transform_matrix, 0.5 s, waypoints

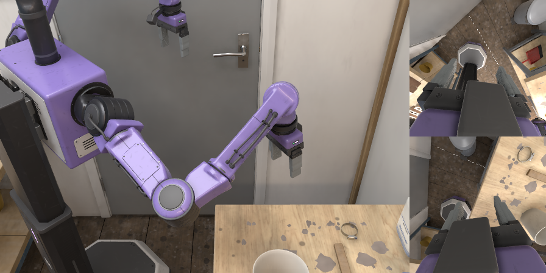R 375 -568 146, 10 -7 -99, -25 -97 4, 72. L 457 -27 258, 0 0 -100, 0 -100 0, 94. Camera -301 -1042 910, 50 59 -64, 73 -68 -5
right matrix: 0.962 -0.251 0.104 0.375 -0.245 -0.967 -0.068 -0.568 0.118 0.040 -0.992 0.146; gripper: 0.072
left matrix: 1.000 0.000 0.000 0.457 0.000 -1.000 0.000 -0.027 0.000 0.000 -1.000 0.258; gripper: 0.094

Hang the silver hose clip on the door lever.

right matrix: 0.775 -0.565 0.284 0.397 -0.523 -0.825 -0.214 -0.735 0.355 0.017 -0.935 0.085
